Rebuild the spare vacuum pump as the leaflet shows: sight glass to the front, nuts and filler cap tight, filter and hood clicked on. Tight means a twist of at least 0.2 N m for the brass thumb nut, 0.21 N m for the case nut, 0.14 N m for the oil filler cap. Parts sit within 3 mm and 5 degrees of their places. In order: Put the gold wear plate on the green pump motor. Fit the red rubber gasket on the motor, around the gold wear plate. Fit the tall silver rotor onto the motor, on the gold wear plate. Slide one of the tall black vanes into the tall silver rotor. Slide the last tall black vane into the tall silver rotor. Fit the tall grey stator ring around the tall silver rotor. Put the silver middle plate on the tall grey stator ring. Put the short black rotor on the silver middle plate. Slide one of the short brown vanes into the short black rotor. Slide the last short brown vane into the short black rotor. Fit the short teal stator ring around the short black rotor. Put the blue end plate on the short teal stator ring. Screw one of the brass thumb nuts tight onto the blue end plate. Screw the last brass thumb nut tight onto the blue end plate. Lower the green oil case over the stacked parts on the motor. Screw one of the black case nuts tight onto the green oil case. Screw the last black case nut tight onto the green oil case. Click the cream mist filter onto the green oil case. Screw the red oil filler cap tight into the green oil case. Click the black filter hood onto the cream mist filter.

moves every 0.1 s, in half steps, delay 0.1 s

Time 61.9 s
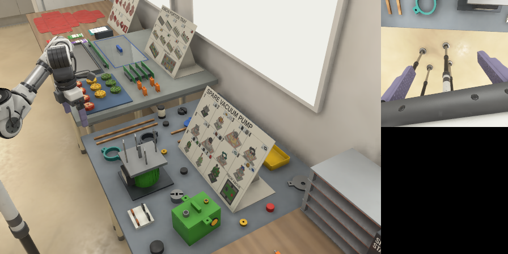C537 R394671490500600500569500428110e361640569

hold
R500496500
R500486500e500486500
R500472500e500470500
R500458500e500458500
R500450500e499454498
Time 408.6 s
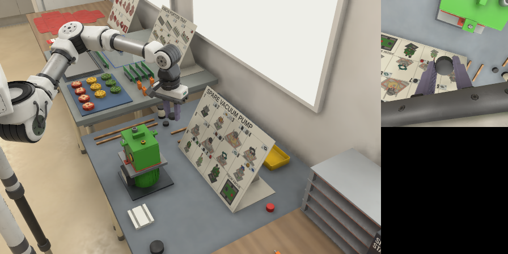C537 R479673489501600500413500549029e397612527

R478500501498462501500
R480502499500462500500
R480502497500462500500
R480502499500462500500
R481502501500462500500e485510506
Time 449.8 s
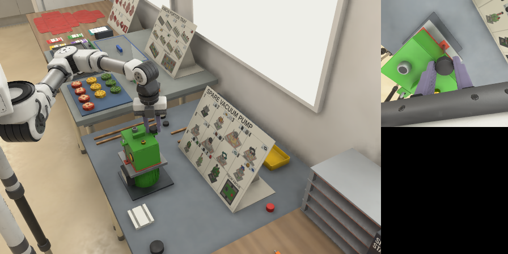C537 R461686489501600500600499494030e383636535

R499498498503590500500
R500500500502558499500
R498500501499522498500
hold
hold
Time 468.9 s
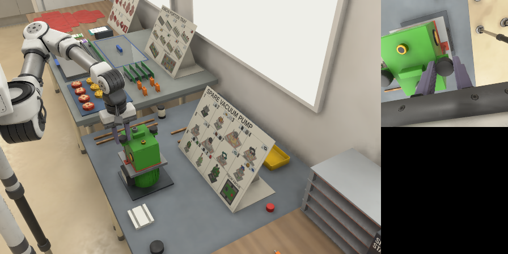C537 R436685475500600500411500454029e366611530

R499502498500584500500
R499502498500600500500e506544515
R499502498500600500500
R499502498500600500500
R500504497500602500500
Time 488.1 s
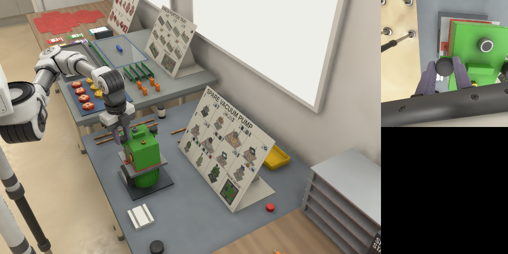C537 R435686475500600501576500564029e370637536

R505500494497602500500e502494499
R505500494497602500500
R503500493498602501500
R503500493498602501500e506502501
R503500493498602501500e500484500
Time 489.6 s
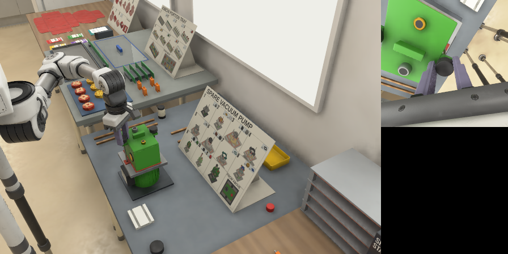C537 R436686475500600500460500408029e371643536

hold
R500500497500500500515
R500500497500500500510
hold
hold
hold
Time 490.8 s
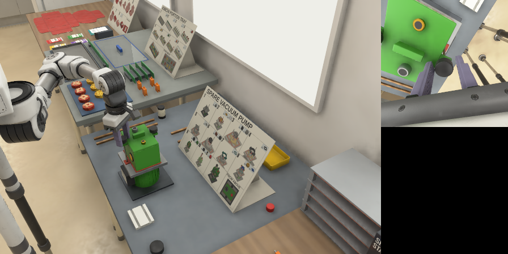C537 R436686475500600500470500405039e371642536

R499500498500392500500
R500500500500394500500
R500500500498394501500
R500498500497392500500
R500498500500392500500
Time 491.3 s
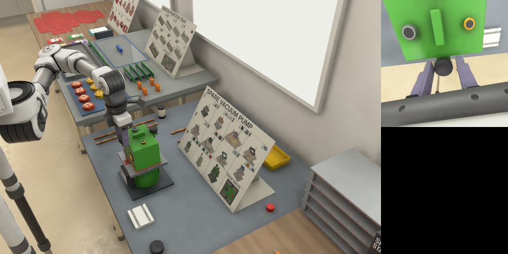C537 R436686475500600500564500423039e369634535

R500500500500394500500
R500500500500394500500
R500500500500392500500
R500500500500392500500
R500500500500394500500
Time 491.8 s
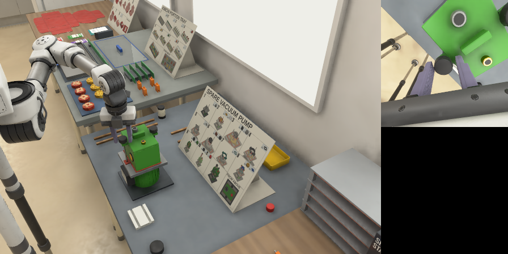C537 R436686475500600500599500513039e368624534

R500500500500394500500
R499500498500394500500
R500500500500394500500
R500500500500392500500e496494498
R500500500500392500500e497502500
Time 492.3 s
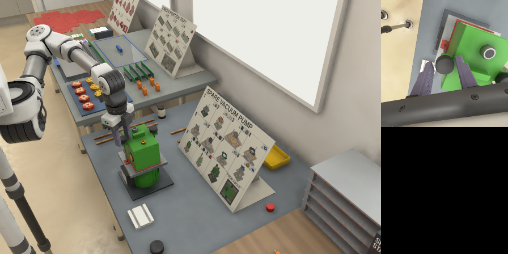C537 R436686475500600500543500590039e367614531

R500500500500394500500e500506503
R500500500500394500500e500506503
R500500500500392500500
R500500500500392500500e500502500
R502500499502394499500e501504502
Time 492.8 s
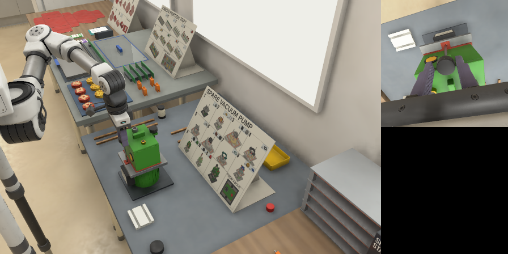C537 R436686475500600500446500584039e366614531

R502502499500394500500e500494497
R498500501500392500500e500502500
R498498501500392500500
R500500500500394500500e499474491
R500500500500402500500
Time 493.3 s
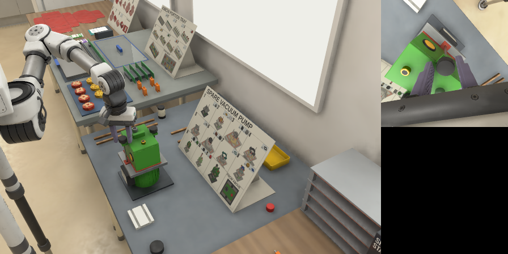C537 R436686475500600500400500500039e366613531

R500500500500438500500
R500500500500476500500
hold
hold
R500500500500502500461
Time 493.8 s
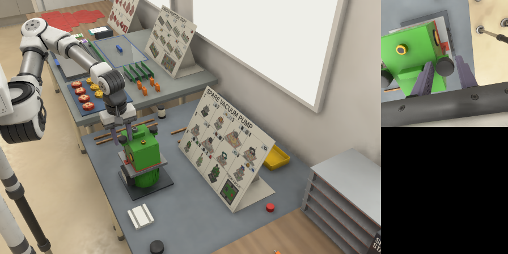C537 R436686475500600500412500453039e366608529

hold
hold
hold
hold
hold
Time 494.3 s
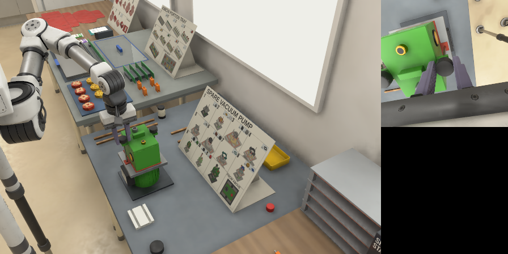C537 R436686475500600500411500454029e366608529

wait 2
R501500502500542500500
R500500500500584500500
R501500502500598500500
R503500500500600500500e506544515
R503500500500600500500
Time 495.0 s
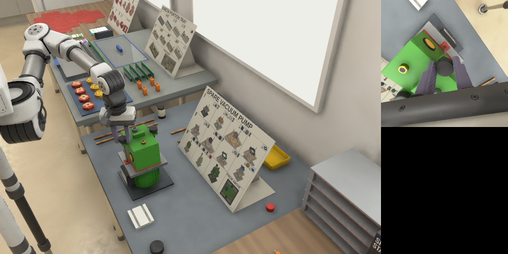C537 R435686474500600500401500510029e366613531

R503500500500600500500
R503500500500600500500
R504500499500600500500
R504500499500600500500
R504498499499600498500
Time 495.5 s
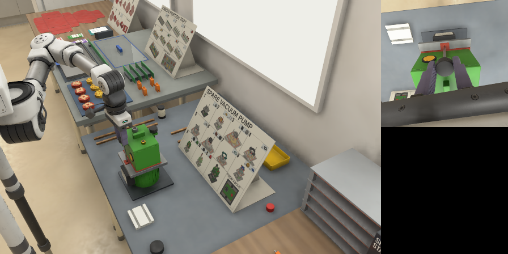C537 R435686475499600500449500586029e367623534

R506498498499600498500e509540509
R506498498499602498500
R506498498499602498500
R507498495499600498500
R507498495499600498500
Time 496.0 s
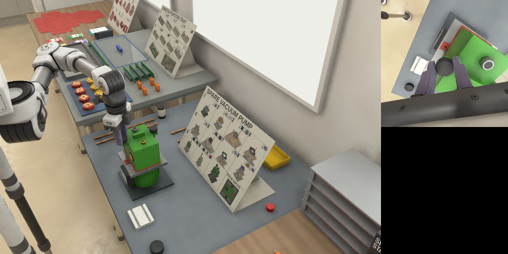C537 R435686475499600501540500592029e369632535

R505498497497600500500
R504498495497600500500
R504498495497602500500
R504498495497602500500e501502502
R503498493497600500500e500494500
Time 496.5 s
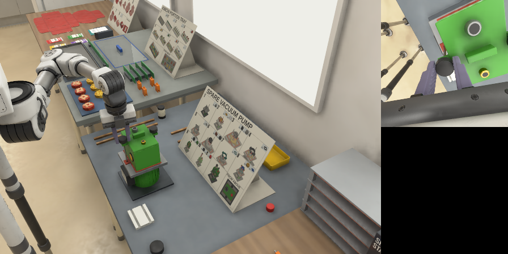C537 R435686475500600501597500522029e370639536

R503498493497600500500
R503498493497600500500
R501498494498602501500e503492500
R501498494498602501500e500484500
R501498494498600501500
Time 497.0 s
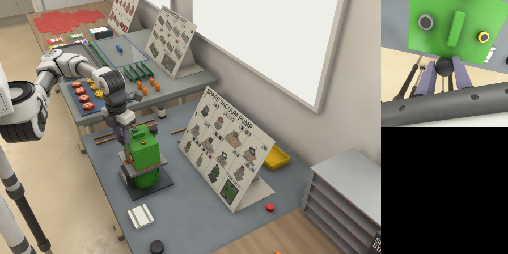C537 R436686475500600500576500435029e370639536

R501498494500600500500e507510503
R499498496500602500500e500484500
R499498496500602500500
R499498496500602500500
R500498497500594500500
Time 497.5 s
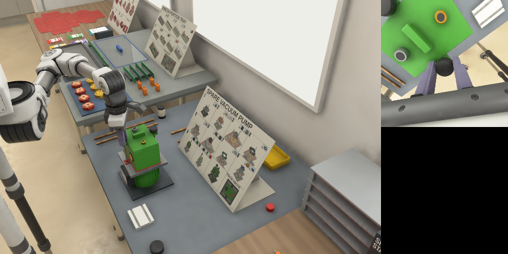C537 R436686475500600500493500400029e370639536

R500498497500560500500
hold
R499498498500504500500
hold
R499498498500500500514
R499498498500500500510
hold
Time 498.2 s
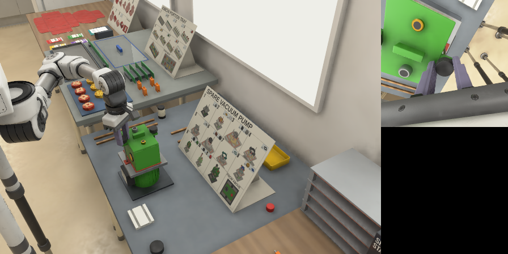C537 R436686475500600500458500409029e371642536

hold
hold
hold
hold
hold
R500500500500456500500
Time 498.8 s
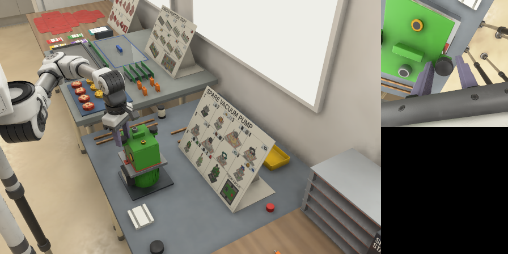C537 R436686475500600500458500409039e371642536

R500500500500410500500
R500500500500394500500
R500500500500394500500
R502500499498392501500
R500500500498392501500
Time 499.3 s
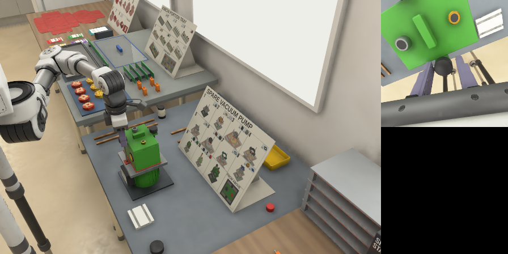C537 R436686475500600500538500408039e370636536

R500500500500394500500
R500498500500394500500
R500498500500392500500
R500500500500392500500
R500500500500394500500
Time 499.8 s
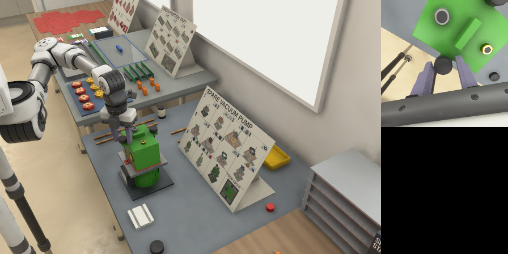C537 R436686475500600500599500483039e368628535

R500500500500394500500
R500500500500394500500
R500500500500394500500
R500500500500392500500
R500500500500392500500e495478493
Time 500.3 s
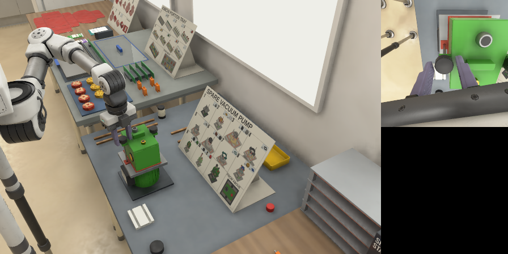C537 R436686475500600500568500574039e367618532

R500500500500394500500e498496497
R500500500500394500500
R500500500500392500500e498502501
R500500500502392499500e500504503
R500500500500394500500e502508503
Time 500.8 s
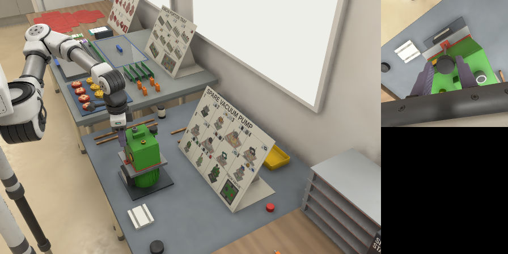C537 R436686474500600500474500596039e366614531

R500500500500394500500e500504503
R500500500500392500500
R498500501500392500500e500500500
R500498500500394500500e501506502
R502500499500394500500
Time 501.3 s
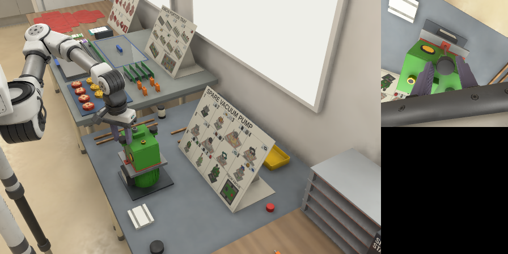C537 R436686475500600500405500530039e366614531

R500500500500392500500e502494499
R500500500500400500500e500506503
R500500500500438500500
hold
R500500500
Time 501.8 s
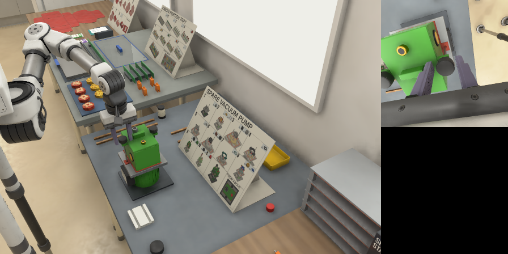C537 R436686475500600500411500454039e366613530

R500500500500500500500
hold
hold
R500500500500500500461
hold
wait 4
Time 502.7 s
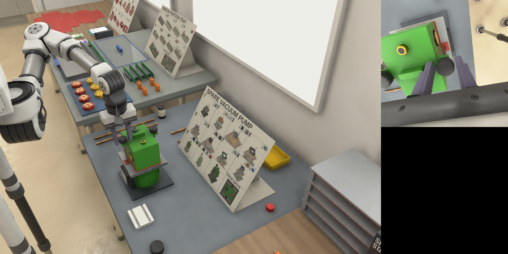C537 R436686474500600500411500454030e366612530

hold
hold
R501500502500540500500
R501500502500580500500
R501500502500596500500e504540512
R501500502500598500500
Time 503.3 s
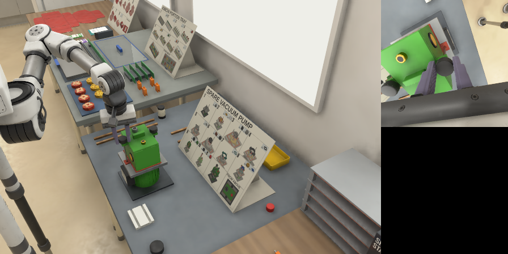C537 R436686474500600500402500481029e366615531

R504500502500598500500
R504500502500600500500
R506500501500600500500
R506500501499598498500
R506500501499598498500e507538507
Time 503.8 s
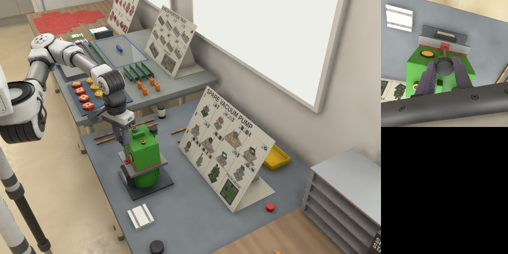C537 R435686475499600500424499566029e367624534

R507500500500600497500
R506500498500600497500
R506500498499598498500
R503500498499598498500
R503500498499600498500e507536503
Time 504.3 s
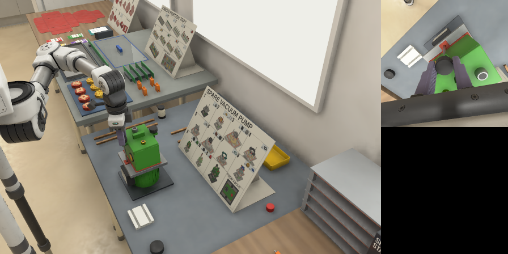C537 R435686475499600500504500600029e369633535

R503500498499600498500
R503500498499600498500
R503500498498600501500e507518503
R503500498498598501500e501490502
R502500499500600500500
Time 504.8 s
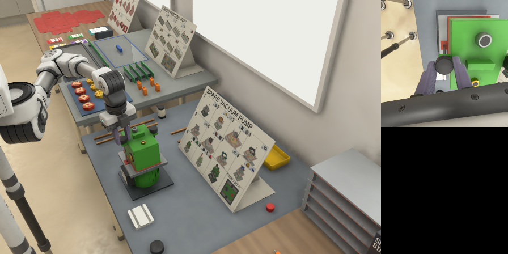C537 R436686475500600500581500558030e371640536

R501500502499600498500
R501500502499600498500e500512500
R502500503500600500500e497482500
R503500500502600499500
R504500499500600497500
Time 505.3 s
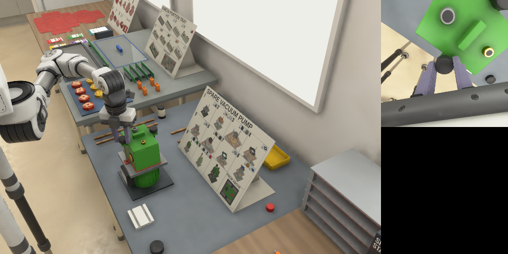C537 R435686475499600500596500472030e370639536

R504500499499600498500e506512501
R504500499499594498500e497482500
R503500498500560500500
R503500498500524500500
hold
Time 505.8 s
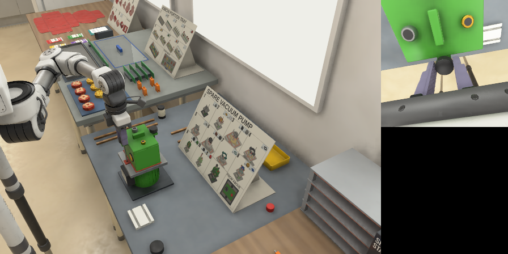C537 R435686475499600500548500413030e370638536

hold
R505500497499522498500
R505500497499542498500
R504500495499548498500
R502500496499546498500
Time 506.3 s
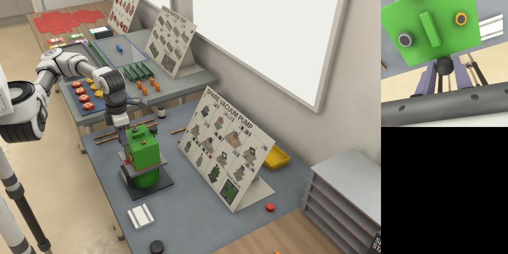C537 R436686475499600500534500406030e370639536

R502500496499530498500
hold
hold
R502500496500504500515
R502500496500504500511
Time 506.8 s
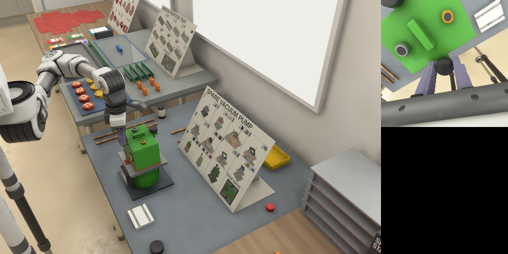C537 R436686475500600500514500401029e370640536

hold
hold
hold
hold
hold
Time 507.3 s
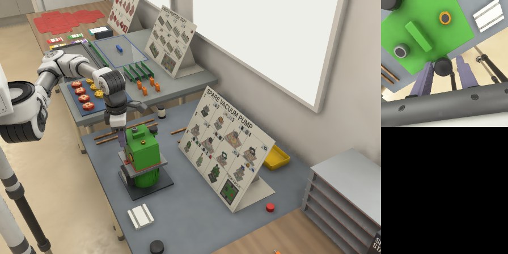C537 R436686474500600500513500401040e371640536

hold
R499484498
R500464500e500472500
R499442506e488436494
R499430516498498501500e477430492
R508450546500490500500
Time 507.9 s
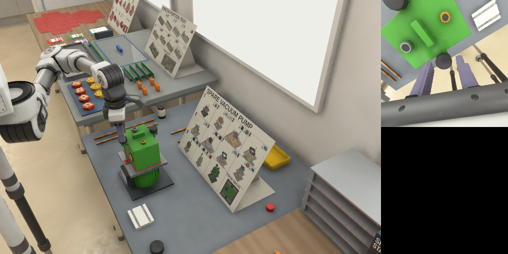C537 R436679475500600500512500401040e370633535

R516482577500482500500
R519504592498474501500
R520512594500470500500
R518516595502466499500
R518518595502464499500
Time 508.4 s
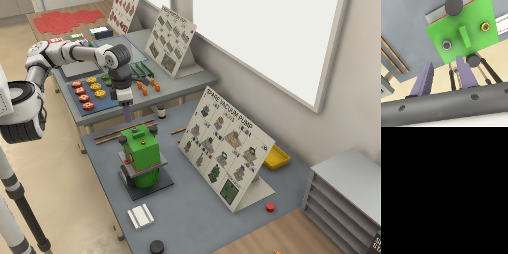C537 R440673494500600499530499405040e360631534

R516518592500462500500
R516516584501462502500
R516514582503462500500
R516514582502462499500
R515514580502464499500
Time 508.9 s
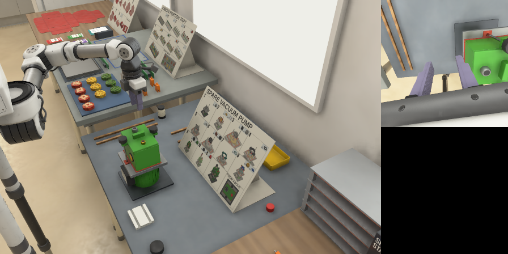C537 R444678518500600499561500421040e357633534

R514514578500464500500
R516510577500462500500
R517510576502462499500
R517510576503462500500
R517510576503464500500
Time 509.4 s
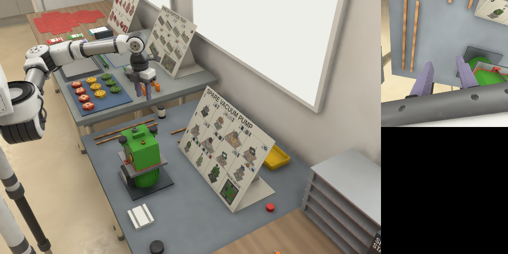C537 R448681539500600499585499447040e359634534

R516510582502464499500
R518512588500462500500
R516514592500464500500
R516516592502466499500
R517522593502468499500
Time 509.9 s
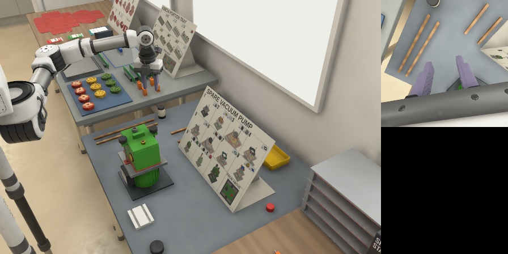C537 R453684562500600499598500479040e367635535

R518532590502472499500
R515550580503478500500
R513568567503486500500
R510582545502494499500
R507588527
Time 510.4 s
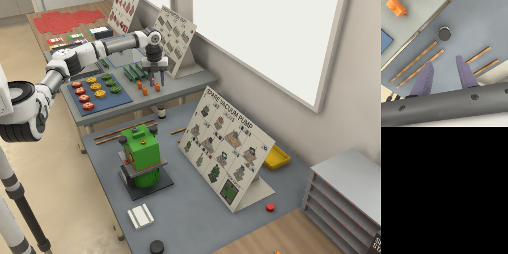C537 R457695585500600499600500502040e381640535

R504590512
R502586503
R500568497
R499544498
R500522500
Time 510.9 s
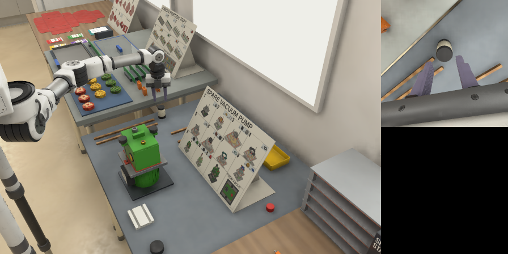C537 R458717588500600500600500503040e385651535

hold
hold
hold
R500508500500500500512
R500518500
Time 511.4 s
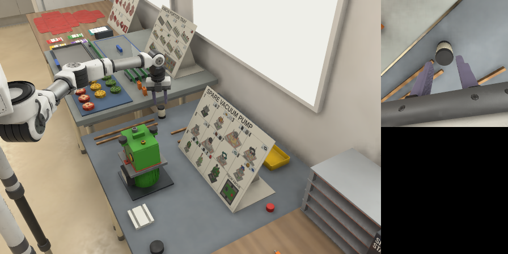C537 R458720588500600500600500503040e385652535

R499526498
R499526498
R500526500
R500526500
R500526500
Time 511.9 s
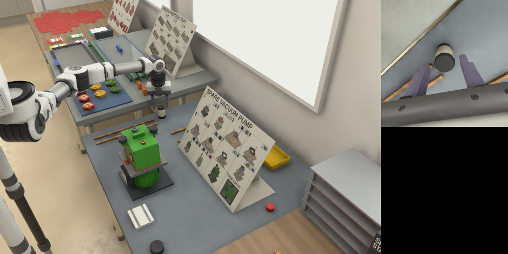C537 R458727588500600500600500503052e386655534

R500524500
R500520500
R501516502
R501514502498498501500
R502512499
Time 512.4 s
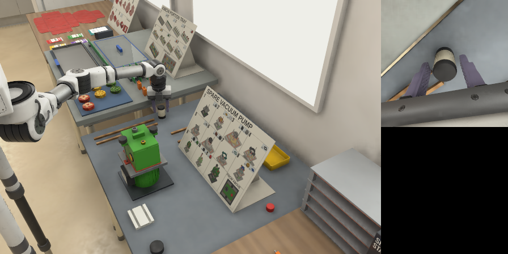C537 R458733588500600500600500503052e387658534

R500508497500500500500
hold
hold
hold
R500498500500500500460
R500498500500500500460
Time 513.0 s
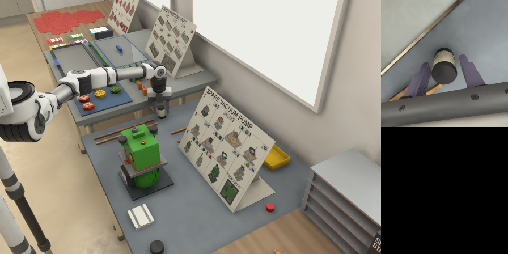C537 R458734588500600499600500503052e388659533

R500500500500500500460
R500500500500500500460
R500500500500500500464
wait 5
R498484501
R498464501
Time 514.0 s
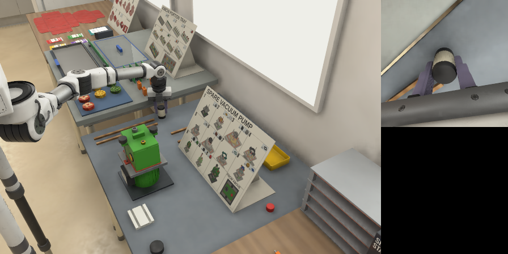C537 R458734588500600499600500503035e388659533

R500438503
R501420502
R503408500
R503406500
R500404500
